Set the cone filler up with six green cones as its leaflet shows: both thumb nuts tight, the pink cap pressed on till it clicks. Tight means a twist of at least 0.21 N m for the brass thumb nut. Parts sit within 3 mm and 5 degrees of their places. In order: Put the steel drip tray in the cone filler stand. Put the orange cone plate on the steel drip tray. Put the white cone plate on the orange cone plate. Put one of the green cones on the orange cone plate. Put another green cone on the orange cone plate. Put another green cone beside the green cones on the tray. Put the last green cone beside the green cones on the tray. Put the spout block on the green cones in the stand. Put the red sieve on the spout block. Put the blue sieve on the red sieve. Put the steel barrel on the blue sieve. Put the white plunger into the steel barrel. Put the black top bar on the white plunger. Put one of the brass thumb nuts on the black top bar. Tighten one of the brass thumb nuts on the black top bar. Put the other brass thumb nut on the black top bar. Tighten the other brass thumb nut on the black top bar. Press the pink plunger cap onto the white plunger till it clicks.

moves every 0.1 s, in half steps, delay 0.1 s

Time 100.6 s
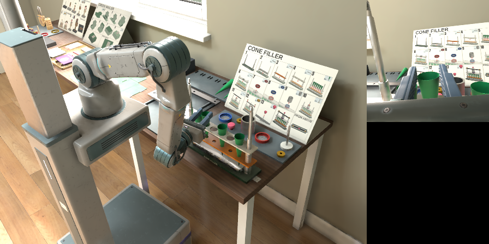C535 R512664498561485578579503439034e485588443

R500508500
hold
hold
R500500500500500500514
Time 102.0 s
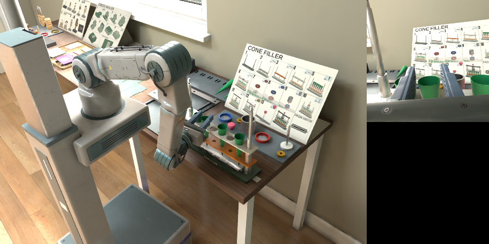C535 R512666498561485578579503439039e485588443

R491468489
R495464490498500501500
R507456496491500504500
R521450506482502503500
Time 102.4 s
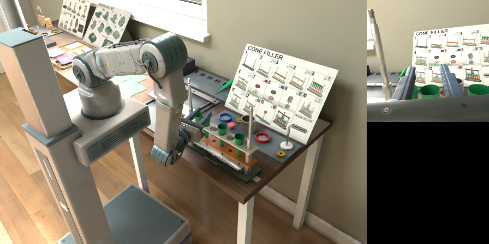C535 R511658496561487578579503439039e482577445

R536448521476502505500
R547448530468504510500
R553452538466506509500
R555458541466506509500
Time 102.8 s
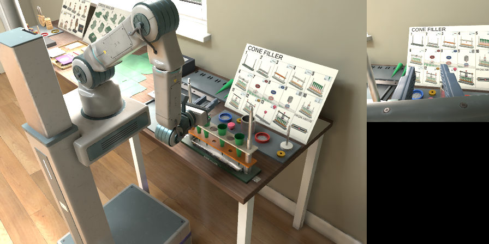C535 R520647501563506577578494437039e477554462

R558464546466508511500
R557466554466512511500
R556470564466514511500
R556476572468514511500
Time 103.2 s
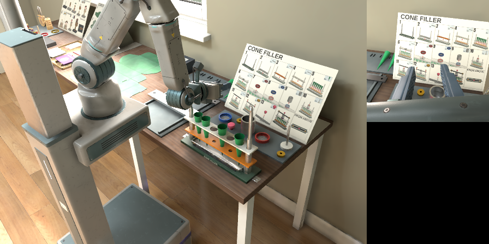C535 R532640512567530568574483435039e467537483

R549484583473514515500
R540494591476514518500
R529506596478514519500
R519516601481512522500
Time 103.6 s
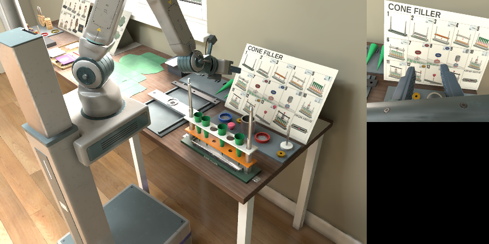C535 R543637531568550553570478432039e459531500

R510528603483510522500
R503536599483510524500
R495544596485508525500
R489548595485508525500
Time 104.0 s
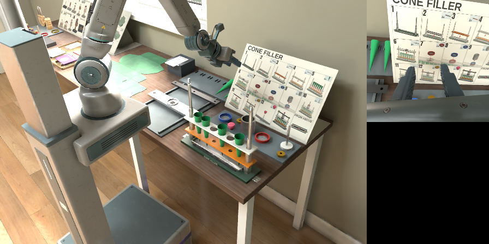C535 R545644553561568541568481429039e462532513

R486552592485508525500
R484554591485506525500
R485558589487506523500
R486560585487506523500
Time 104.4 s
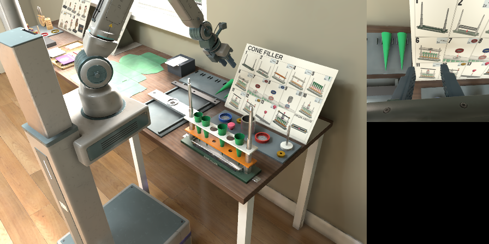C535 R541656574549582529567486427039e466539531

R486564583486506521500
R491564583486506519500
R495568584486504519500
R499570581489504518500
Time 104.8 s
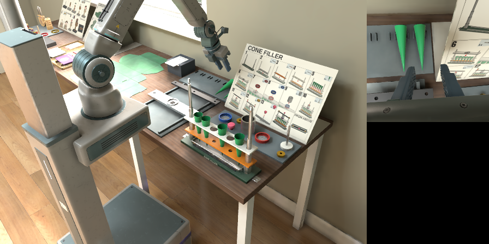C535 R539671592536592518566489426039e471552549

R507572577492504514500
R516572573493502510500
R527568566496502507500
R532562555498502506500
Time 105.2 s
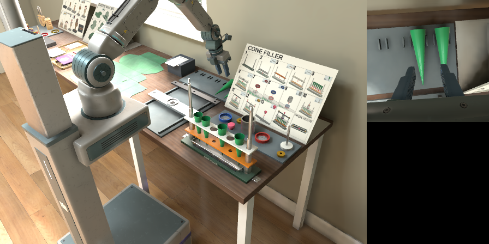C535 R541687609526596511565491425039e478571561

R527544537
R519526520500500500500
R510510509
hold
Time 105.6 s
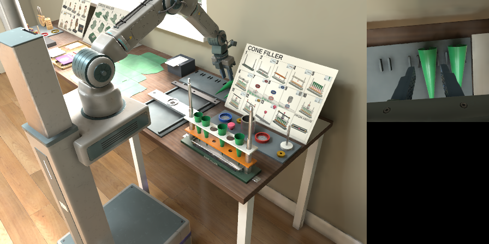C535 R546696616524597510565491424039e482582564

hold
hold
hold
R507506504500500500507
R516516511
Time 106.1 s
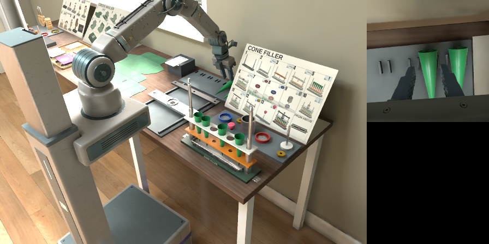C535 R547696616525596510565491424043e482582564

R524528517
R529532521
R528528518
R519520512
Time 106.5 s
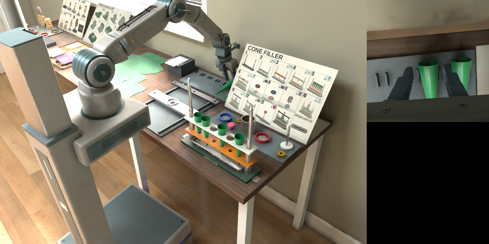C535 R552702620524597510565491424046e485593566

R509510505
hold
hold
R500498500500500500496
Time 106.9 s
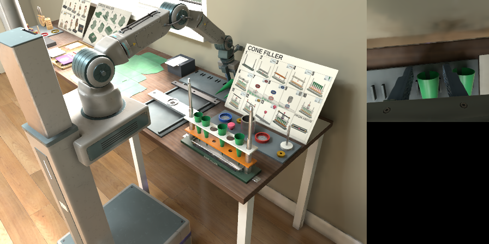C535 R554704621524596510565491424046e486595566

hold
R500500500500500500496
hold
R500500500500500500496
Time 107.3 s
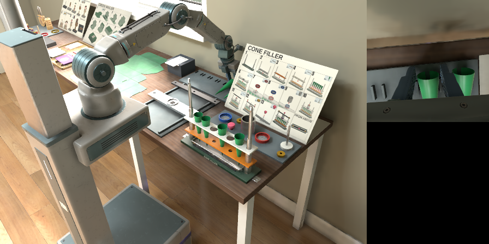C535 R554704621524596510565491424038e486595566

hold
R500500500500500500496
hold
R500500500500500500496
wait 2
R493492494
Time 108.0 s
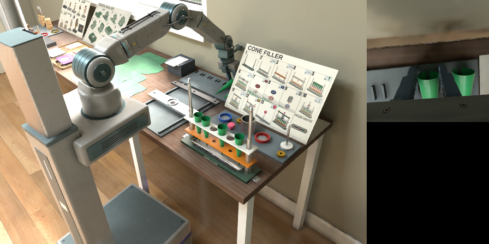C535 R554704621524596510565491424034e486596566

R483480487
R468460474
R455446462501498498500
R450434450501496496500
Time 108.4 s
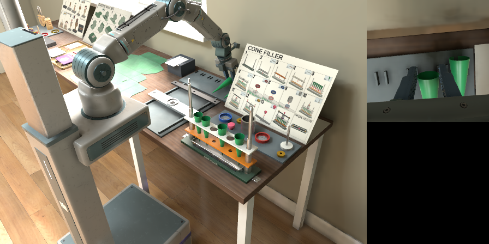C535 R548696616525596511565491425034e482582564

R455426441502494494500
R464424436503492490500
R476424431506488487500
R486424427507486483500
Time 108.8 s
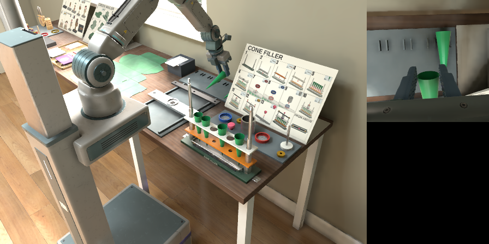C535 R540679602532594516569488429034e474559554

R495426424509486482500
R499430423512484481500
R502434421513484477500
R505438418515484475500
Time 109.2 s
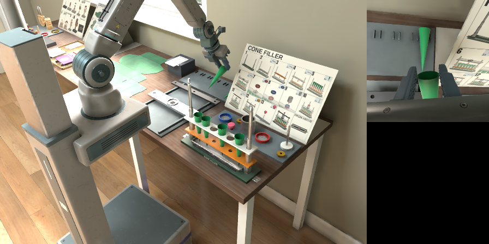C535 R539663585544586528575483436034e467543538

R507442417517484476500
R511444412519486476500
R509446411521488479500e489470407
R504450407521490479500e487478417
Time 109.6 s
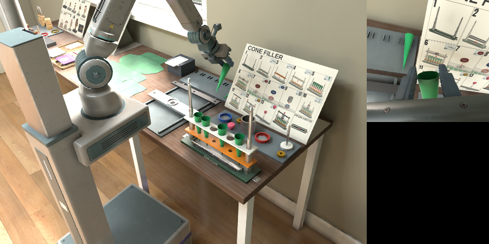C535 R541650566554572544578477441034e465535517

R501456404523492479500
R502462401525496480500
R500468400526498483500
R497472401527498485500
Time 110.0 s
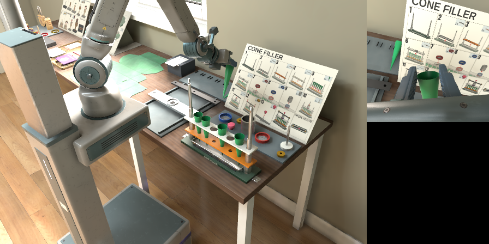C535 R540641545562554557576476440034e463532502

R498476399529500486500
R499478396531502486500
R497482395533504487500
R495484394533504487500
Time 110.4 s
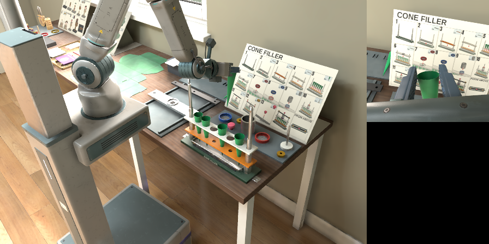C535 R539636522567533567573483434034e466536487

R495488394533504487500
R493492394531502486500
R489496395531502486500
R484502396531502486500
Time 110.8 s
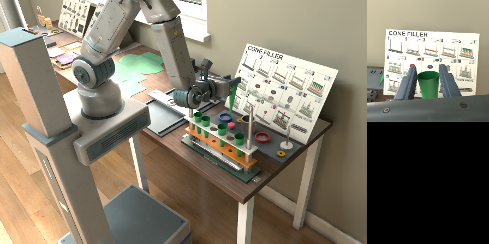C535 R537633498571509570571493430034e472545470

R483508401531502486500
R483516414526502489500
R486522433519500491500
R491522458512500495500
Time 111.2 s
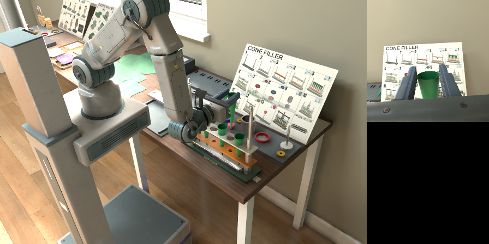C535 R533636479571490570570500429034e475559453

R496520478507500498500
R498512493
hold
R500500500
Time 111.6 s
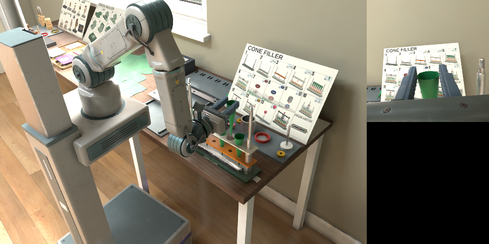C535 R532639476571487569570502429034e476563450

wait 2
R500508500501502498500
R498518499
R498536499502500499500e509536478
R498552499
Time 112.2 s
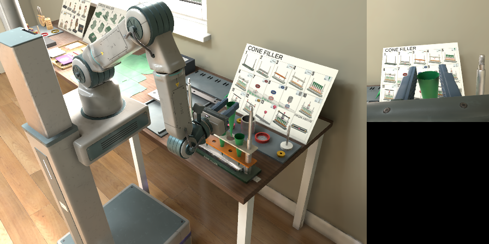C535 R532642476571486569570501428034e477567448

R501562498
R502564501
R500562500
R498558499
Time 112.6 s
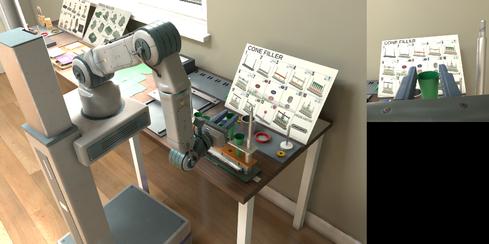C535 R532655476571485569570502428034e482580443

R498546499
R500532500
R500520500
R500516500
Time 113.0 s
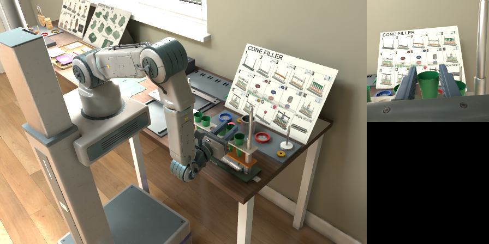C535 R532664476571485569570502428034e484587441

R500510500
hold
hold
hold
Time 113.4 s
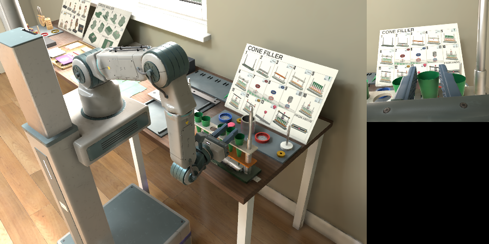C535 R532666476571485569570502428034e484589441

R500500500500500500514
R500500500500500500505
R500500500500500500496
hold
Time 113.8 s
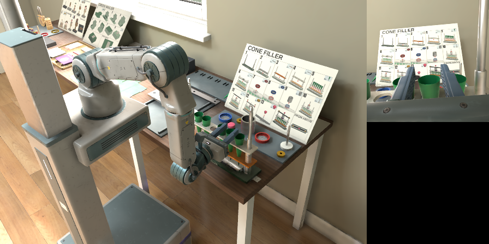C535 R532666476571485569570502428042e484589441

R500500500500500500497
hold
hold
hold
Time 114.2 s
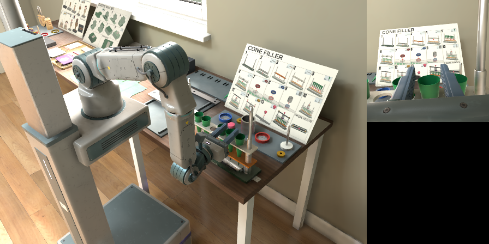C535 R532666476571485569570502428039e484589441

hold
hold
hold
R495488496
R490476493
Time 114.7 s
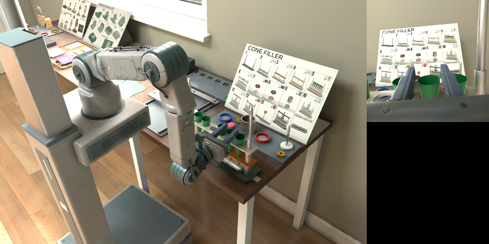C535 R532665476571485569570502428039e484588441

R488468490
R489464495498498501500
R491458510494496505500
R496452530492492506500
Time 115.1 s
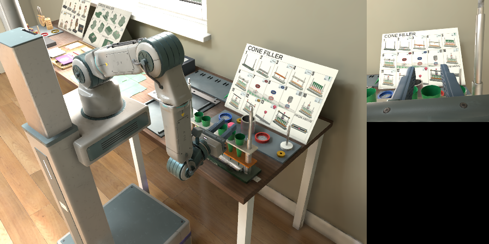C535 R529657475570488570571502429039e481579443

R501452554487488509500
R506456574482486511500
R507462590475484514500
R508468596473484515500
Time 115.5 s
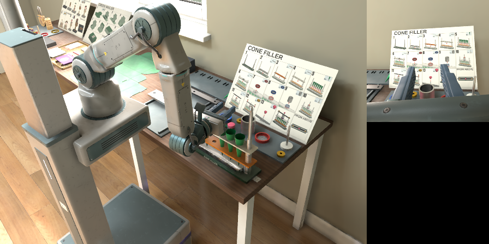C535 R530648491563503577577499437039e480561457

R508474596471486513500
R506478595469488512500
R506482595468488511500
R506484595466490509500
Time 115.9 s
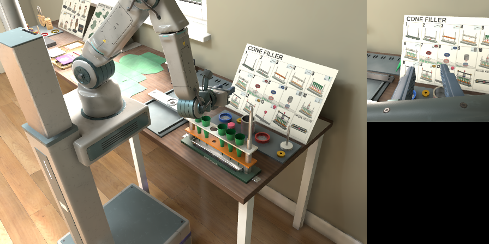C535 R532643512554527580584493446039e475545477

R508486594465494506500
R508486596465496506500
R508488596465498506500
R508488596467502505500
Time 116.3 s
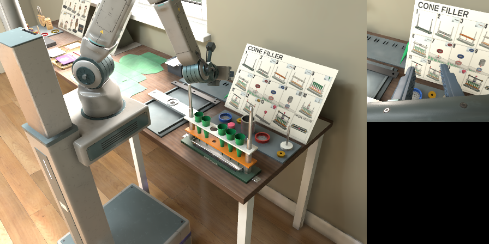C535 R534641533549550571586484452039e465534495

R510490596469506506500
R509494598471508506500
R508502596473510507500
R506508593476514510500
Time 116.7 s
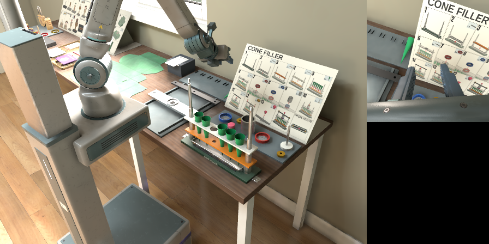C535 R536640555550566556584477452039e457530508

R502518594478518512500
R498530593477520514500
R493542590479520515500
R493552583480522517500
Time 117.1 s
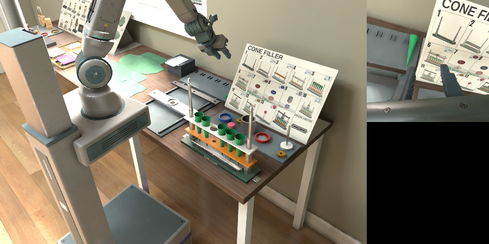C535 R536647575549579537579477443039e458533523

R495562574480524517500
R500570565481526515500
R507578560481524515500
R515584556483522514500
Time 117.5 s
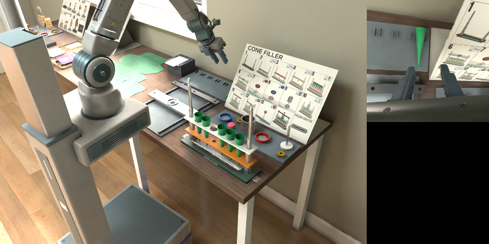C535 R536662590543589516571478433039e463544545

R526586547486518513500
R533582543487516509500
R543580538490512507500
R550578537494508507500
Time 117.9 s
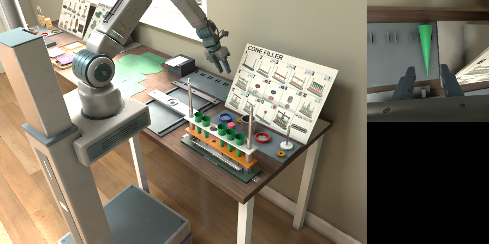C535 R543681600537593502564476427039e474563558

R553570534497506503500
R552560530498504501500
R538542521
R526524512
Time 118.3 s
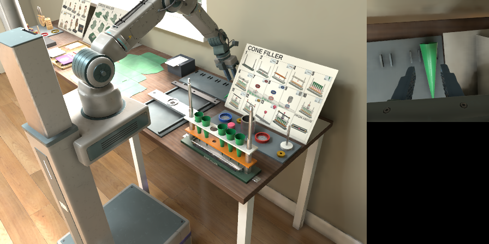C535 R553694606534594498562476425039e483581562

R513510504
R504502501
hold
hold
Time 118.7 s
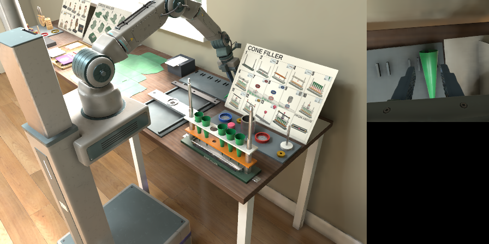C535 R555696607535594498562476425039e484583563

R507508504500500500507
R517516507
R528526512
R537530517
